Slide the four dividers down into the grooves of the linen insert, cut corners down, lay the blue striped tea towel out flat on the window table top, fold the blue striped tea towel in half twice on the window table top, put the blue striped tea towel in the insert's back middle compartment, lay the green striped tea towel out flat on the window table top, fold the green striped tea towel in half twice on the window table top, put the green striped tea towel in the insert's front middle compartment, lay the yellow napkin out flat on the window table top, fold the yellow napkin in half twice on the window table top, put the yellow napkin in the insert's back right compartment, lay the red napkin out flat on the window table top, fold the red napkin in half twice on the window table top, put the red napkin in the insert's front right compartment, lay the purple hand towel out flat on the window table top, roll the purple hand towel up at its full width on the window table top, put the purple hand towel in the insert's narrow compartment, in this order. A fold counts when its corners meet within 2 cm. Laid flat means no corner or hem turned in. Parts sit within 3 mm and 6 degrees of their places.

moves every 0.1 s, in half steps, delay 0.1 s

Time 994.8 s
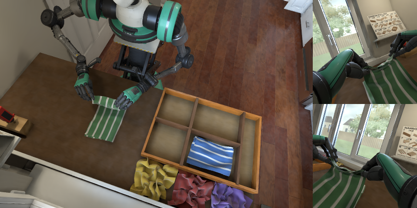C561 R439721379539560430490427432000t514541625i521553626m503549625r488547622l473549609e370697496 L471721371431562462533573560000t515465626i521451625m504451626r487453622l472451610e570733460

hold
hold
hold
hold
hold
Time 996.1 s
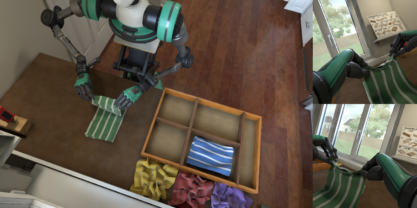C561 R439721379539560430490427432000t514541625i521553626m503549625r488547622l473549609e370697496 L471720371431562462532573560000t515465626i521451625m504451626r487453622l472452610e570733460

R497508482512500495500 L497506482512500495500
R496510478516500494500 L496508478516500494500
R493510473518500495500 L495512474518500495500
R492512471521500493500 L494514471521500493500
R492514471523500494500 L494514471523500492500
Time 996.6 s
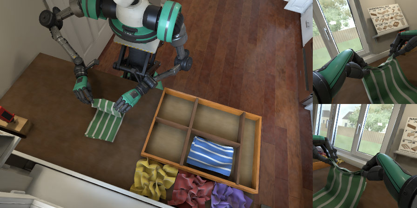C561 R438723375541566437488435425000t514542625i521553626m503549625r488547622l473549609e370695490 L470723367434568469535564568000t515465626i521451625m504451626r487453622l472452610e567734454

R492514469523500494500 L496514470523500492500m500506497
R492514469523500494500 L496514470523500492500
R492514469523500492500 L494514469523500492500t502479493i499510496
R492516469523500492500 L494514469521498491500m501506497
R494516469523500494500 L494516471521498493500t502480493i499509496
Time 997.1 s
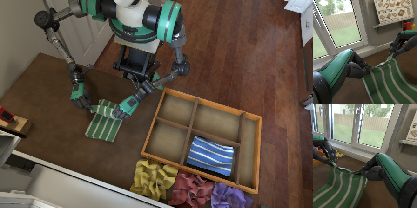C561 R436728366547575453484455412000t514542625i521553626m503549625r488547622l473549609e369688478 L468728359439578486539545580000t515465626i522451625m503451626r487453622l472452610e561733441

R494518471523500494500 L494516471521500493500
R493518473523500494500 L494516471523500492500
R493520473523500492500e507454454 L496518472523500492500
R493520473523500492500 L495520474523500492500t502477492i498509496m501507497
R493520473523500494500 L494522476521500493500t501480493i498508497m501506497
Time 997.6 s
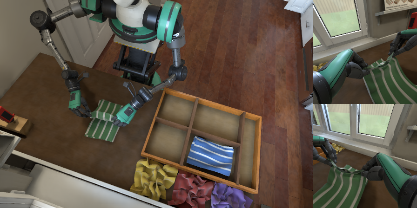C561 R435734359552579469482474405000t514542625i521553627m503549625r488547622l473549609e371678466 L467733352445583502541525588000t515466626i522452625m504451626r487453622l472452610e556730430

R493522475523500494500 L494522476521500493500t502478493i498509497
R492524477523500494500 L494524477523500492500t502480494i499508497
R492526477523500494500e533440443 L496524478523500492500t502479493i499510496
R491522479521502493500e533456449 L495524480519500493500
R493520479520502495500e524492467 L497522482517500492500t501481493i499510496
